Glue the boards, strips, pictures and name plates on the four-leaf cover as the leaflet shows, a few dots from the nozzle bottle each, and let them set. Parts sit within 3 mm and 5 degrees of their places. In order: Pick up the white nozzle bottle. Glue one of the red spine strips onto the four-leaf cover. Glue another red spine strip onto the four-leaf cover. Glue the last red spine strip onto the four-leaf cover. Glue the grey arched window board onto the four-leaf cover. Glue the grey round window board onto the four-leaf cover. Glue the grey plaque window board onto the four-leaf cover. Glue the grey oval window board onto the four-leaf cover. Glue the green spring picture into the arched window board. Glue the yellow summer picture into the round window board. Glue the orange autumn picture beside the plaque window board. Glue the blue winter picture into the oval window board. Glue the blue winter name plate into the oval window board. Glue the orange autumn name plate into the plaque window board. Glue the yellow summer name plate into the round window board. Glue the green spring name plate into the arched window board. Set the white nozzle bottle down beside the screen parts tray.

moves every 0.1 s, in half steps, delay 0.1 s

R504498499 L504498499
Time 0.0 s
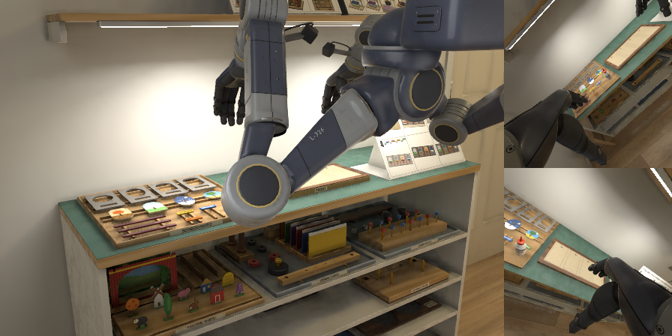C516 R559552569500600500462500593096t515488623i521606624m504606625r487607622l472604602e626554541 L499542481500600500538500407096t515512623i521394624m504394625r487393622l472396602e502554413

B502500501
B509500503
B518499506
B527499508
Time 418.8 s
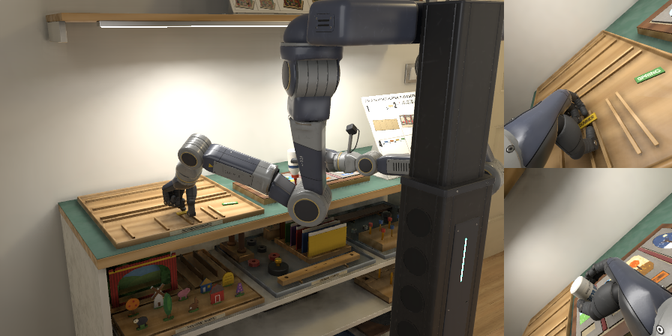C516 R535594610401514499499500600032t516522624i523569625m506570625r490542557l478541553e647588537 L456620559500600500552500415012t517472607i518433608m506457574r490459566l479461559e535595513

R504470499
R525456504500504500500 Li500505500
R547458510500508500500 Li501505500
R565472514499512498500 Li501505500
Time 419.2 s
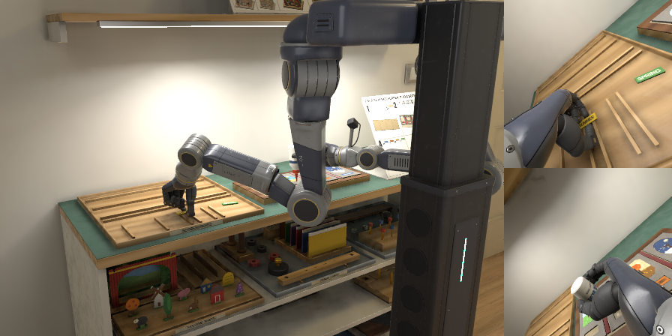C516 R538588611401514501501500600032t515522624i523569625m506570625r490542557l478541553e650586534 L456620559500600500552500415005t518468607i518438608m506457574r490459566l479461559e535595514

R576488516499514498500 Lt500499500i501505500
R581494519500514497500 Lt500497500i500505500
R581496519500514497500 Lt500500499i500501499
R579496519500514500500 Lt500498498i500503498m500500498r500500498l500500499
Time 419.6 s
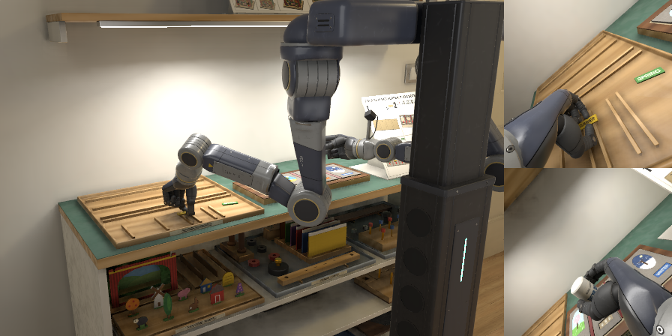C516 R553585614402516510510501599032t515522624i523569625m506570625r490542557l478541553e656581530 L456620559500600500552500415003t517467607i519442609m506457574r490459566l479461559e535595514

R579496519499514498500 Lt501497497i501503497m500500497r500500497l501500497
R580494518499514498500 Lt501496498i501504498m500500497
R581494519500514497500 Lm500500497r500500497
R580492520500514497500 Lt500497499i501505498m500500497r500500497l500500498
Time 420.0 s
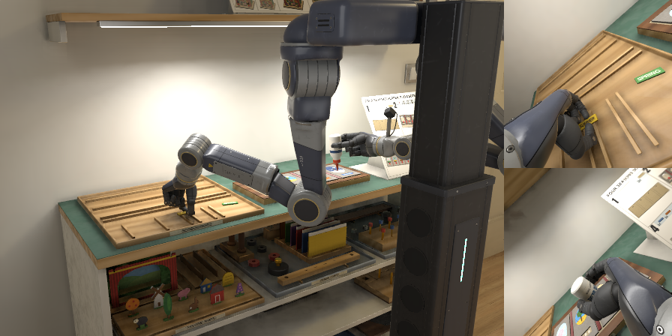C516 R573585620404518521522501598032t515522624i523569625m506570625r490542557l478541553e666570524 L456620559500600500552500415002t518466606i519442608m506457571r490459563l479461557e535595514

R580494520499514498500 Lm500500497l500500498
R580494520499514498500 Lm500500497r500500497l500500498
R578494522500514497500e513468480
R578496522500514497500 Lm500500497r500499498l500499498
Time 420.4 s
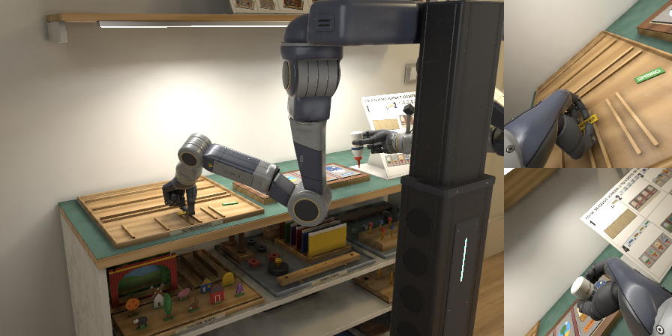C516 R588584624407520530531501595032t515522624i523569625m506570625r490542557l478541553e672563522 L456620559500600500552500415002t518467606i519442608m506456568r490460561l479461555e535595514

R579496519500514500500
R572496516500514500500
R562496514500512497500 Lm500499499r499499499l500499499
R547496510500510497500
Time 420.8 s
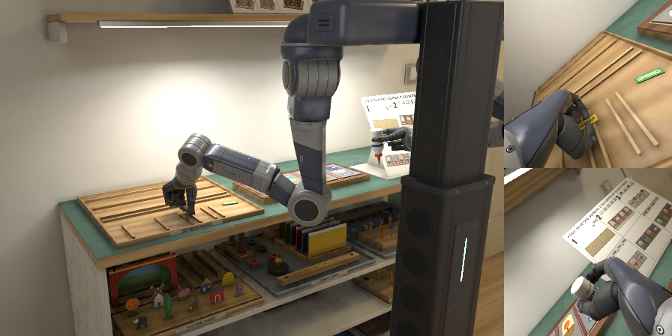C516 R607583630411522540541500591032t515522624i523569625m506570625r490542557l478541553e675555518 L456620559500600500552500415002t518467606i519442608m506456565r490459559l479460553e535595514

R532496506500506500500
R518498504500504500500
hold
hold
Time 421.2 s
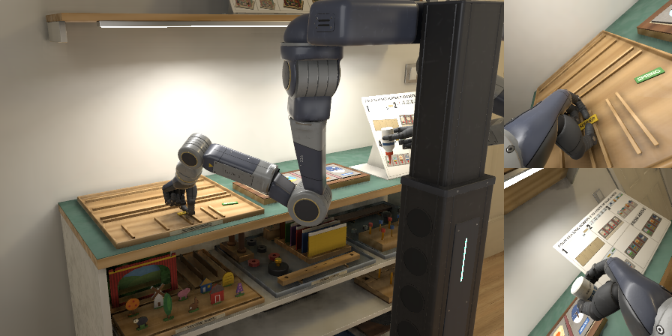C516 R613582632413523544545500589032t515522624i523569625m506570625r490542557l478541553e675553517 L456620559500600500552500415002t518467606i519442608m506456564r490458558l478459552e535595514

Lt500498499i500504498m500500501
L499498498r500500501l500500501
L499492498m500500502
L502484499
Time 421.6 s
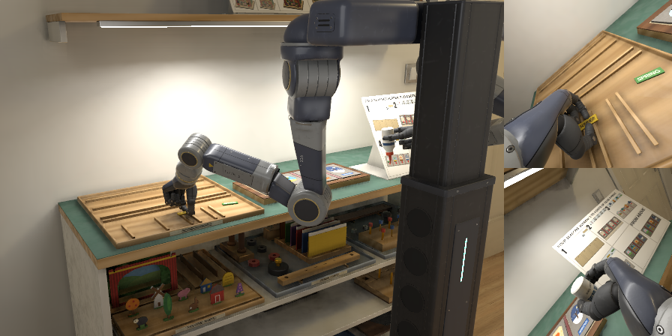C516 R613582632413523544545500589032t515522624i523569625m506570625r490542557l478541553e675554517 L456619559500600500552500415003t518467607i518442608m506456565r490458558l478459552e535595514

L508480507
L518478517
L533482535l501500501
L550488550
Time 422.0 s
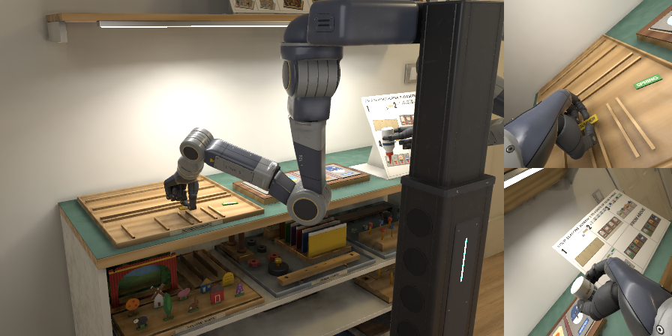C516 R613582632413523544545500589032t515522624i523569625m506570625r490542557l478541553e675554517 L458615562500600500553500415003t518467607i518442608m506456566r490458559l478459553e536595513

L557490560l501500500
L561492562500498500500
L564494562t500497498m500500499r500500499
L565494561i501505497
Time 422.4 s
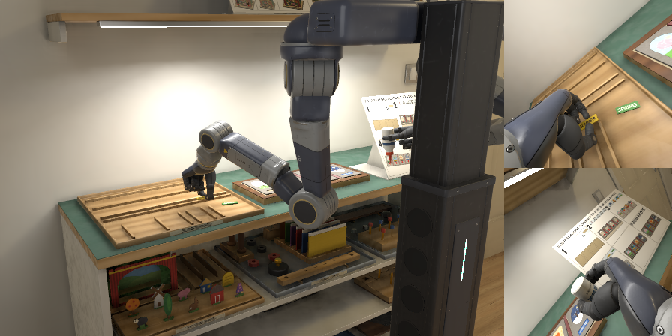C516 R613582632413523544545500589032t515522624i523569625m506570625r490542557l478541553e675554517 L471613575500600500553500415003t518467607i518442608m506456566r490458559l479459553e537595508

L569494556l500500499
L570496550m500500499
L570498548i501505498r500499499
L573500548
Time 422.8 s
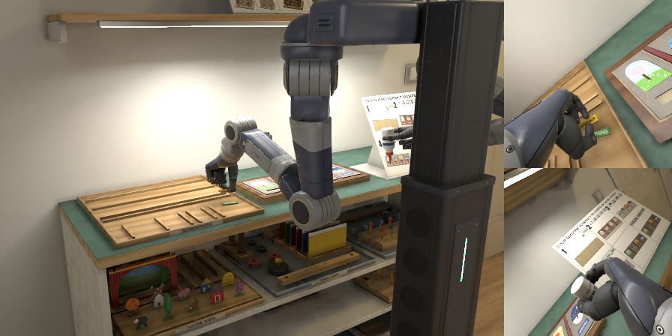C516 R613582632413523544545500589032t515522624i523569625m506570625r490542557l478541553e675554517 L486612587500600500553500415003t518467607i518442608m506456565r490458558l479459553e537595507

L573500548
L575500547e513498518
L576500546
L577500543
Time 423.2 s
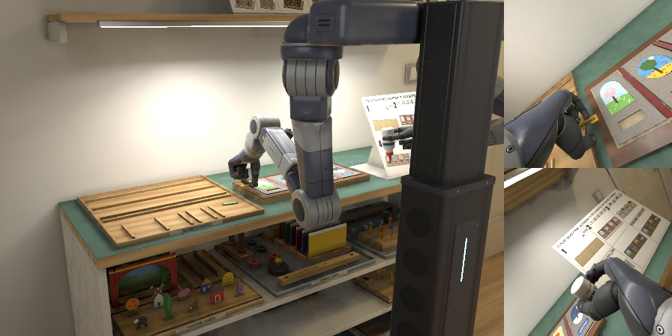C516 R613582632413523544545500589032t515522624i523569625m506570625r490542557l478541553e675554517 L503613598500600500553500415002t518467607i519443608m506456565r490457558l479459552e539595510

L579500536
L583502531
L585502527
L583502525
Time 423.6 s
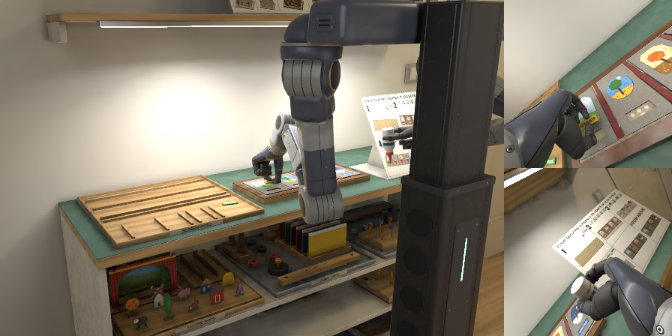C516 R613582632413523544545500589032t515522624i523569625m506570625r490542557l478541553e675554517 L521613606500600500553500415002t518467607i519443608m506456565r490457558l479459552e542594513

L575500524
L564502520
L547508513e519494509
L528510507
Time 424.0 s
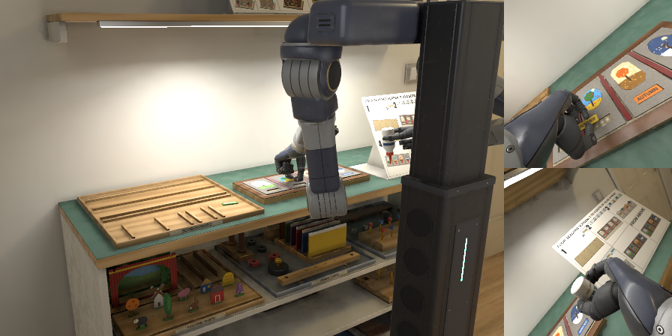C516 R613582632413523544545500589032t515522624i523569625m506570625r490542557l478541553e675554517 L537614612500600500553500415002t518467607i519443608m506456565r490457558l479459552e546593517

L514506502
hold
hold
L498500497
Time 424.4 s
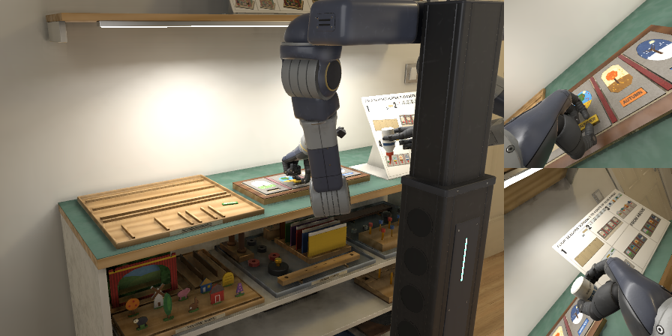C516 R613582632413523544545500589032t515522624i523569625m506570625r490542557l478541553e675553517 L539615612500600500553500415002t518467607i519443608m506456565r490457558l479459552e547593517

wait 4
L498500497
hold
hold
L498498497
hold
hold
L499500498
L500502497
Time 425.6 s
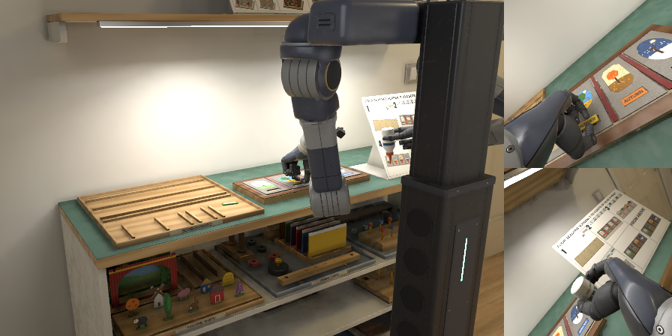C516 R613582632413523544545500589032t515522624i523569625m506570625r490542557l478541553e675553517 L539615612500600500553500415002t518467607i519443608m506456565r490457558l479459552e547593517

L500502497
L500504497
hold
L499502498
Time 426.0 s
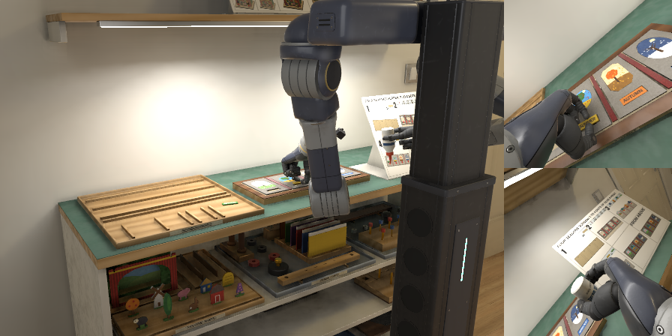C516 R613582632413523544545500589032t515522624i523569625m506570625r490542557l478541553e675553517 L539616612500600500553500415002t518467607i519443608m506456565r490457558l479459552e546593516

hold
hold
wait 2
L500498497500502500500
hold
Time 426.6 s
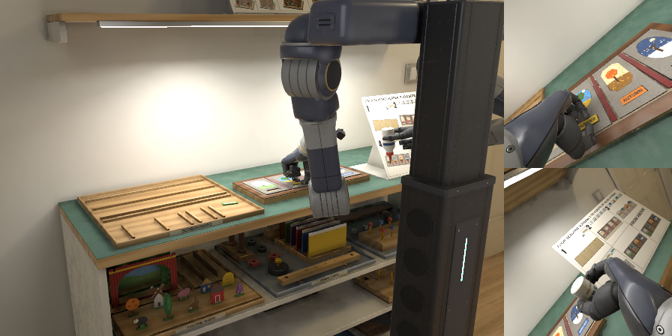C516 R613582632413523544545500589032t515522624i523569625m506570625r490542557l478541553e675553517 L539616612500600500553500415002t518467607i519443608m506456565r490457558l479459552e546593516

L500500497
hold
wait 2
Lt499497499i501505497
L500498497
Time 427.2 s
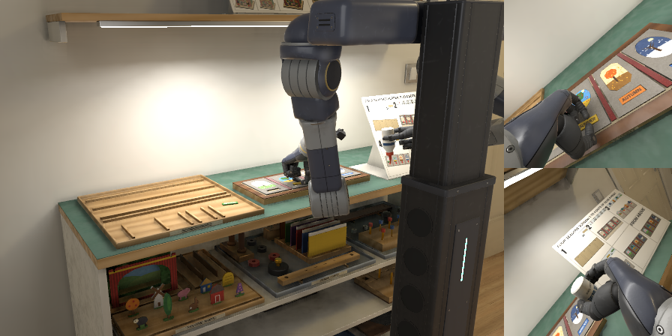C516 R613582632413523544545500589032t515522624i523569625m506570625r490542557l478541553e675553517 L539616612500600500552500415002t518467607i519443608m506456565r490457558l479459552e546593516

hold
hold
hold
Lt499498499i500502499
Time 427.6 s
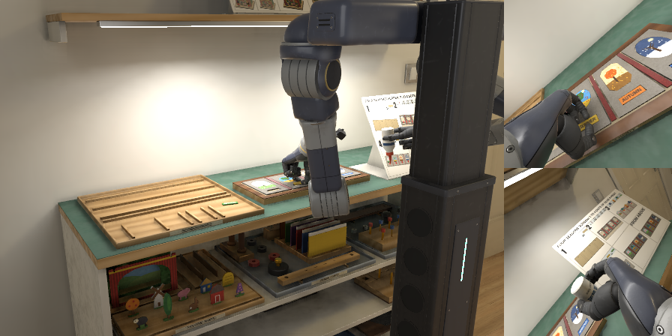C516 R613582632413523544545500589032t515522624i523569625m506570625r490542557l478541553e675553517 L540616612500600500552500415003t517467607i519443608m506456565r490457558l479459552e546593516

Lt500500499i500500501
Lt500502500i500498500
Lt500504501i500497500
Lt500505500i499496499
Lt500504500i499493500m500501504r500502503l500500502
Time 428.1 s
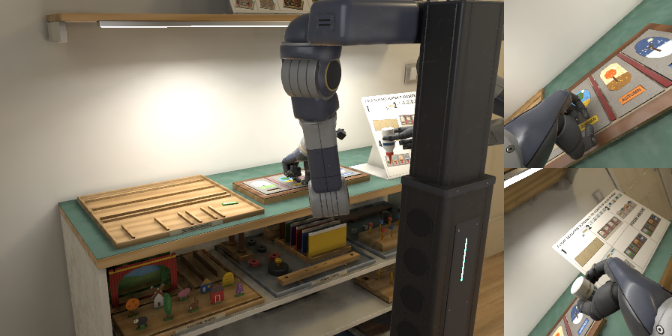C516 R613582632413523544545500589032t515522624i523569625m506570625r490542557l478541553e675553517 L540616612500600500552500415006t517470607i519441608m506456565r490457558l479459552e546593516

Lt500502499m500500506r500502504l500500503
Lm500501507r500500504l500501503
Lt500499500m500500505r500500504
Lt500499500m500500504l500500502
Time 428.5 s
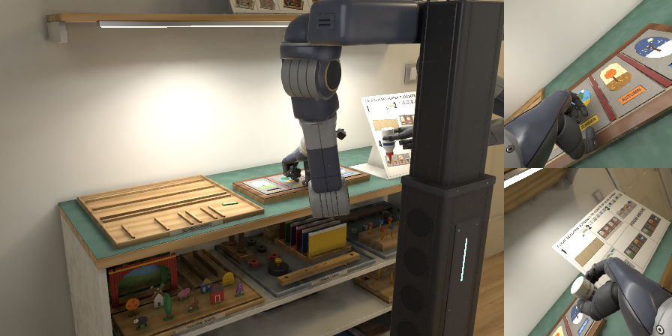C516 R613582632413523544545500589032t515522624i523569625m506570625r490542557l478541553e675553517 L540616612500600500552500415012t517472607i518435608m506456570r490459561l478460555e546593516

Lr500500502l500500502
Lr500500502
Ll500500502
hold
Lr500501501
Ll501501501
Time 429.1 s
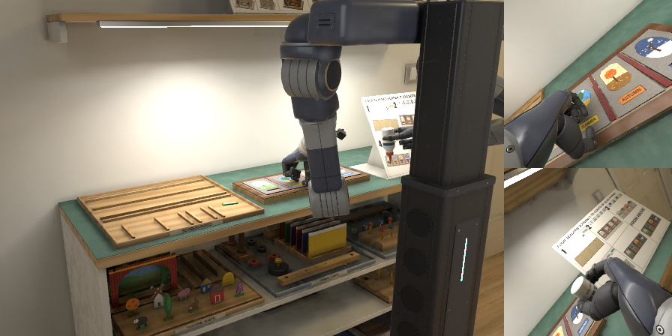C516 R613582632413523544545500589032t515522624i523569625m506570625r490542557l478541553e675553517 L540616612500600500552500415011t517472607i518434608m506456574r490459565l478460559e546593516

L501498494l501501501
L501496492
L503494488
L502496486
L502498486
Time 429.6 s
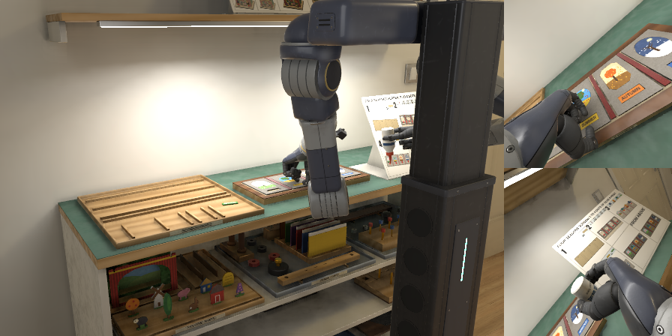C516 R613582632413523544545500589032t515522624i523569625m506570625r490542557l478541553e675553517 L540616610500600500552500415011t517471607i518434608m506456574r490460566l479461559e545593515

L502500486
L500500487
L500502490
L501504492
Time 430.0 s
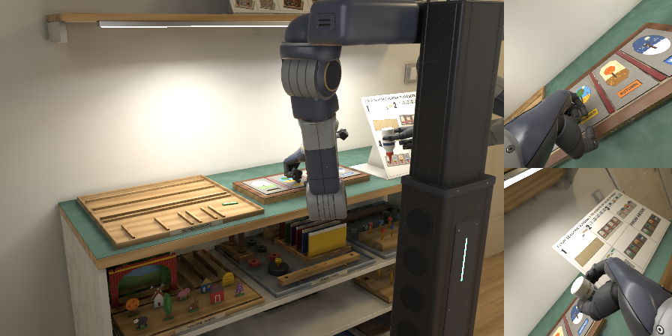C516 R613582632413523544545500589032t515522624i523569625m506570625r490542557l478541553e675553517 L541616608500600500552500415011t517471607i518434608m506456574r490460566l479461559e544594513

hold
hold
L499500498
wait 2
L499500498
L499502498
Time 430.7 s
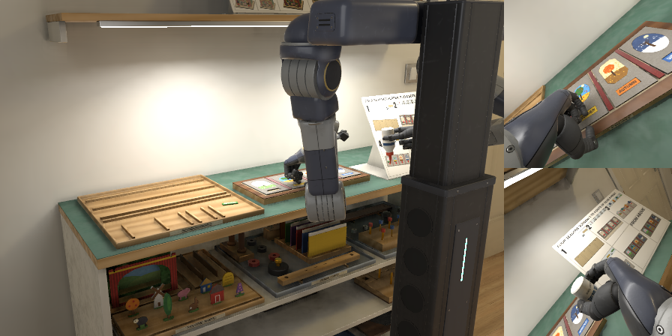C516 R613582632413523544545500589032t515522624i523569625m506570625r490542557l478541553e675553517 L541616607500600500552500415011t517471607i518434608m506456574r490460566l479461559e544594512

L499502498
L499504498
hold
hold
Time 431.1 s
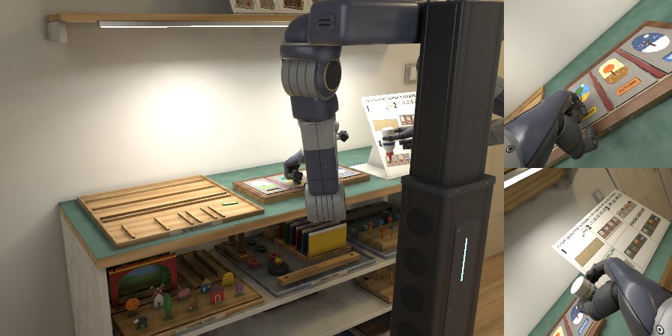C516 R613582632413523544545500589032t515522624i523569625m506570625r490542557l478541553e675553517 L541617608500600500553500415011t517471607i518435607m506456574r490460566l479461559e544594512

L500504497
hold
L500502497500502500500
Li499499501
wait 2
L498488497t500501500i499498501
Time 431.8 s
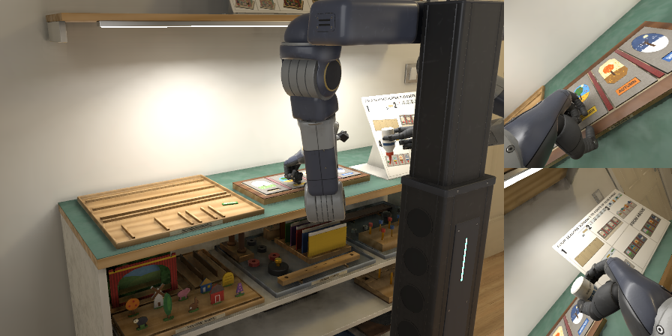C516 R613582632413523544545500589032t515522624i523569625m506570625r490542557l478541553e675554517 L541617608500600501552501415011t517471607i517435607m506456574r490460566l479461559e543594512

L492476496
L471472491500502500500i500499500
L448476484500504500500i500501500
L433484480500506500500
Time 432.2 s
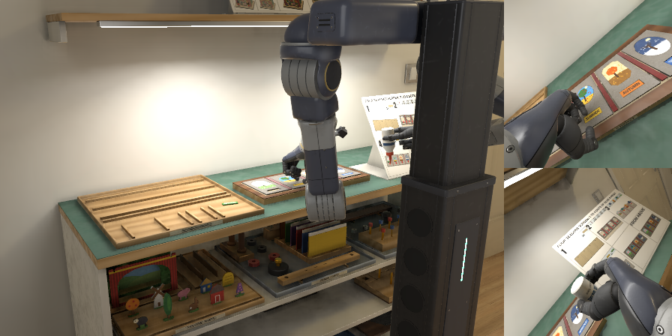C516 R613582632413522544545500589032t515522624i523569625m506570625r490542557l478541553e675553517 L537612606500600500551500414012t517472607i517433608m506456574r490460566l479461559e543594512

R496498495 L427490479500506500500
R484498492500498500500 L427494479500506500500
R469498485500494500500 L429494481500506500500
R452498479501490502500 L429494481500506500500
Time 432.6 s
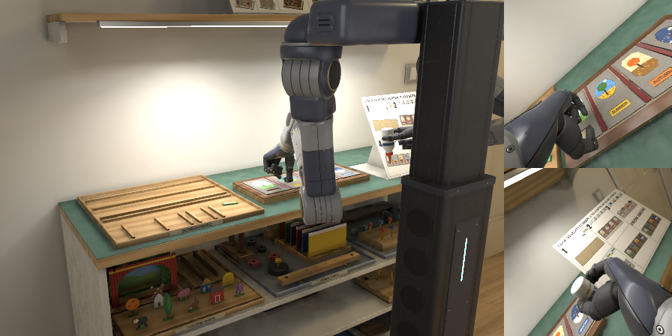C516 R611582631412523543544500590032t515522624i523569625m506570625r490542557l478541553e674554517 L521610602500600500547500412012t517472607i517434608m506456574r490460566l479461559e540595510

R438498474501488502500 L430494480500506500500
R431498471501486502500 L431496474500506500500
R427498469500484503500 L432500466500508500500
R426500468500484503500 L438502456500510500500
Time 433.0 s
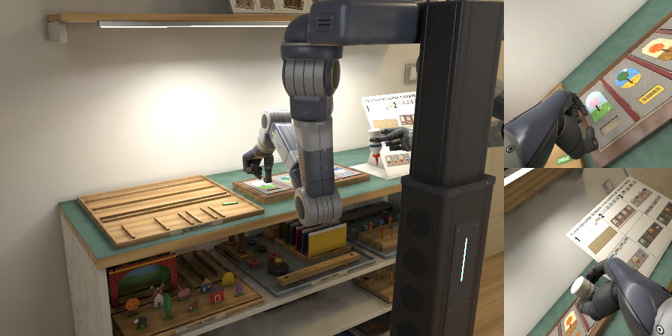C516 R597582625408521534535500594032t515522624i523569625m506570625r490542557l478541553e673558518 L506610598500600500542500409012t517472607i517434608m506456574r490460566l479461559e538595509

R427500469501486502500 L441504451500510500500
R427498469501486502500 L444506452500508500500
R426496470501484502500 L447510452500508500500
R427498472501484502500 L452512456500508500500
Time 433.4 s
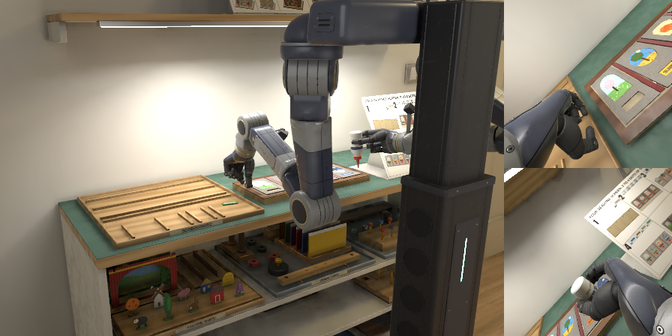C516 R580582618405519524525500597032t515522624i523569625m506570625r490542557l478541553e669565520 L493611588500600500536500407012t517472607i517434608m506456574r490460566l479461559e537595505

R427498472501484502500 L460514463500508500500
R429500471501486502500 L475520476
R427500469500486503500 L489524488
R427500472500484503500 L498514494
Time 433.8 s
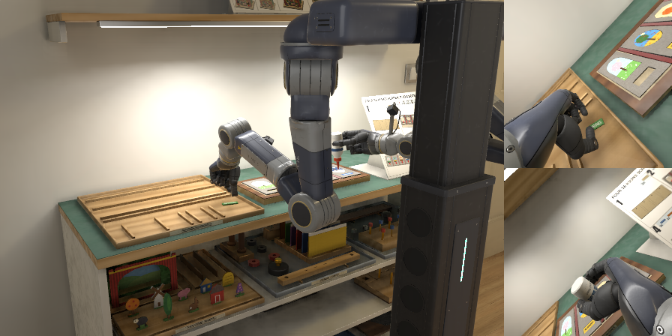C516 R564582612403518514514500599032t515522624i523569625m506570625r490542557l478541553e663573524 L485615581500600500531499405012t517472607i517434608m506456574r490460566l479461559e536595502

R427502475501484502500
R425506479501486502500
R424510482498488501500
R424510484498488501500
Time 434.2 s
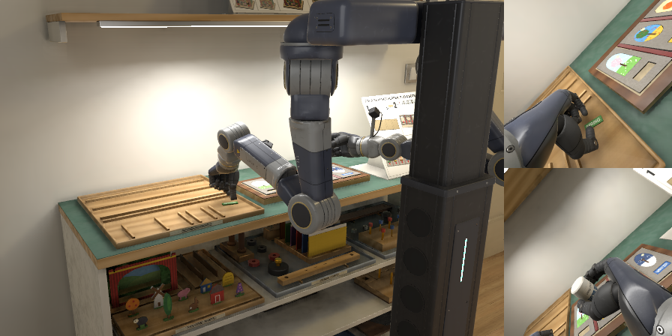C516 R547583607401516503503500600032t515522624i523569625m506570625r490542557l478541553e655582530 L485616581500600500532499405012t517472607i517434608m506456574r490460566l479461559e536595502

R424510484501486502500
R425510483501486502500
R427510482500488503500
R435512483500490503500
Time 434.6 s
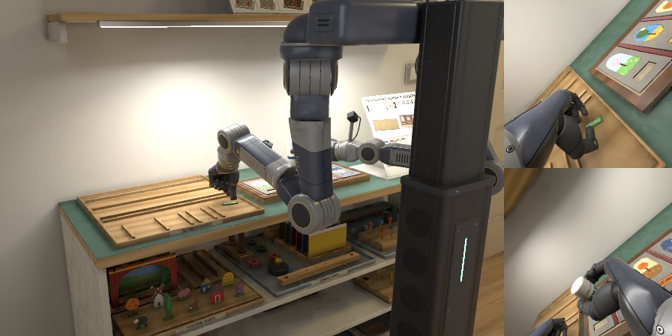C516 R529586603401515493493500600032t515522624i523569625m506570625r490542557l478541553e644589538 L485616581500600499532499405012t517472607i517434608m506456574r490460566l479461559e536595502

R445514486500490500500
R464518489500494500500
R485520494
R498512497
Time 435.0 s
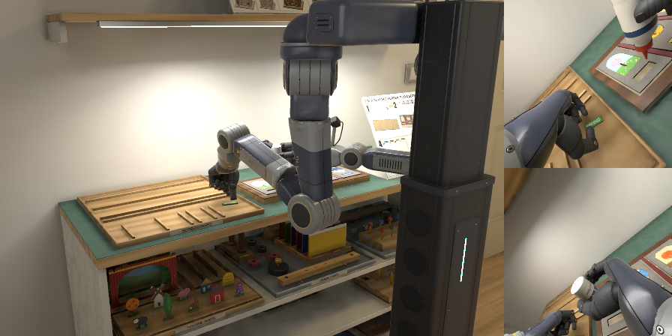C516 R519590600402514487487500599032t515522624i523569625m506570625r490542557l478541553e639591541 L485616581500600500532499405012t517472607i517434608m506456574r490460566l479461559e536595502

R500502497500498500500
R502500499
L500500500
hold
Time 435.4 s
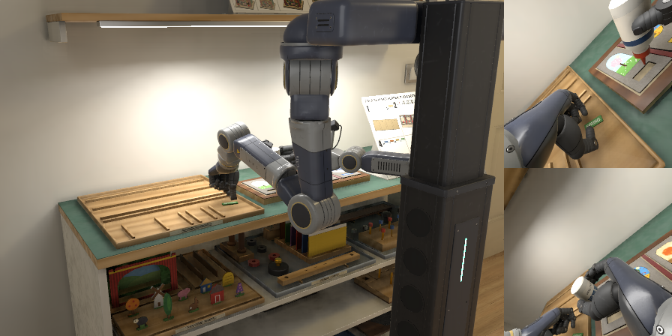C516 R518591600402514486486500599032t515522624i523569625m506570625r490542557l478541553e639592542 L485616581500600500532499405012t517472607i517434608m506456574r490460566l479461559e536595501

hold
hold
hold
L504498499
L506498501
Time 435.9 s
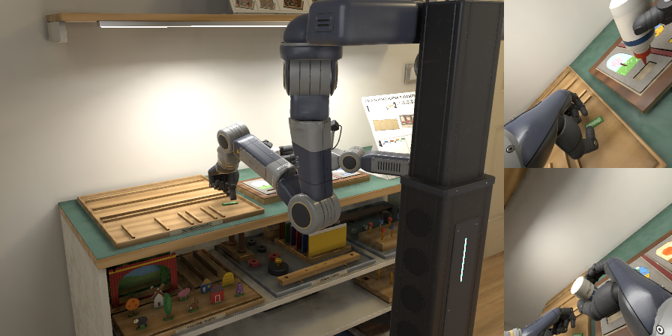C516 R519591600402514487486500599032t515522624i523569625m506570625r490542557l478541553e639592542 L485616581500600500532499405012t517472607i517434608m506456574r490460566l479461559e536595502

hold
hold
hold
R503502500 L502502499
R504504499 L502506499
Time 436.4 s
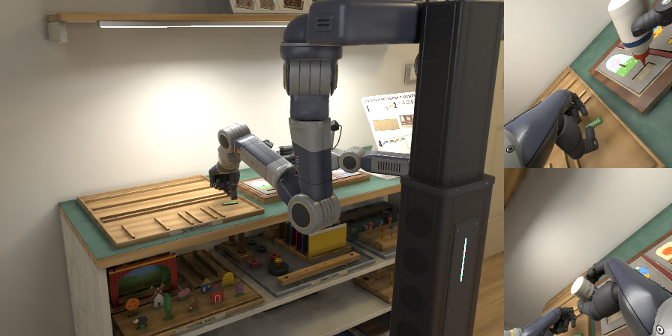C516 R519591600402514487486500599032t515522624i523569625m506570625r490542557l478541553e639592542 L485616581500600500532499405012t517472607i517434608m506456574r490460566l479461559e536595502

R506506498 L503510498
R506510498 L502512499
R504512499 L502512499
R503510500 L502510499
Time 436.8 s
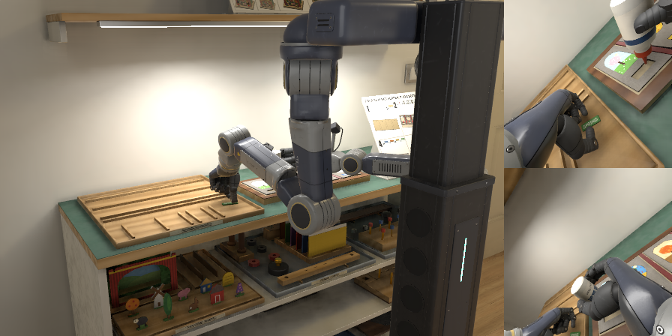C516 R519593600402514486486500599032t515522624i523569625m506570625r490542557l478541553e640591542 L486619581500600499532499405012t517472607i517434608m506456574r490460566l479461559e536595499

R502506499 L502508499
R502504499 L500506497
R502504499
hold
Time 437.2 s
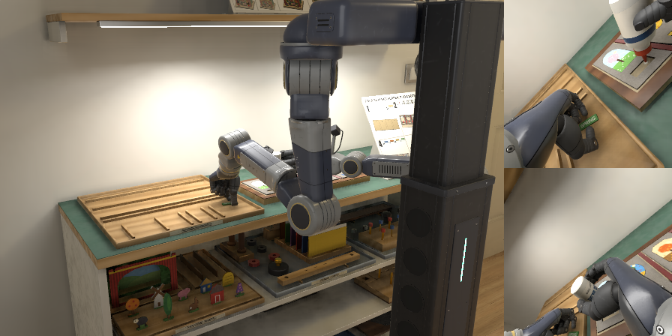C516 R520594601402513487486500599032t515522624i523569625m506570625r490542557l478541553e640591542 L486620581500600499532499405012t517472607i517434608m506456574r490460566l479461559e536595498

hold
R502504499
R502506499
hold
Rt498507499i500497499
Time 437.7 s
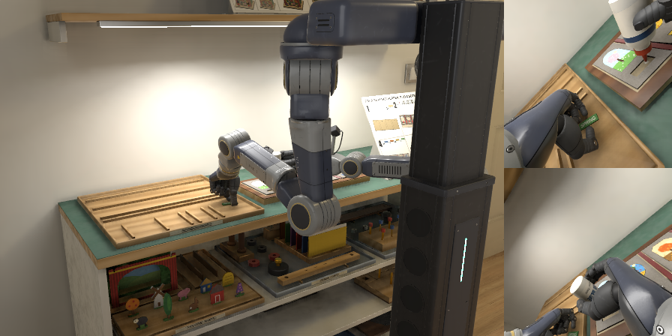C516 R519595601402513487486500599032t516522624i523569625m506570625r490542557l478541553e640591542 L486620581500600500532499405012t517472607i517434608m506456574r490460566l479461559e536595498

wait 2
R502494499
R502484499
R498482497
R494488492
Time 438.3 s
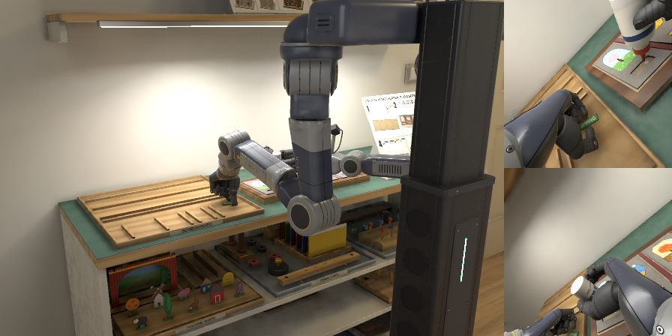C516 R519593601402514486486500599032t514522624i523569625m506570625r490542557l478541553e640591542 L485620581500600499532499405012t517472607i517434608m506456574r490460566l479461559e536595499

R490496490
R490502490
R495508494
R500514497
